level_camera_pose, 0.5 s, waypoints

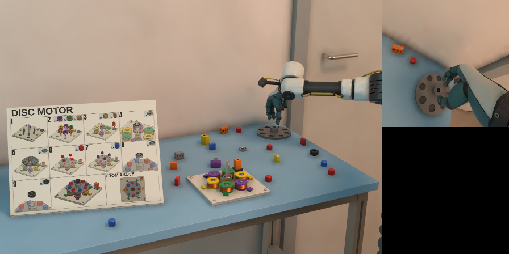R 304 720 2018, 0 100 0, -23 0 97, 42, tips 15 19 124, 24 75 125, 7 75 125, -10 40 66, -21 40 59. Base. Camera 781, 0 35 94, 100 1 0
R576680755500600500477500597042t500500500i500500500m500500500r500500500l500500500 B500500500

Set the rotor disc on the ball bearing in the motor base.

R576689755500600500477500597042r500500499 B499500500
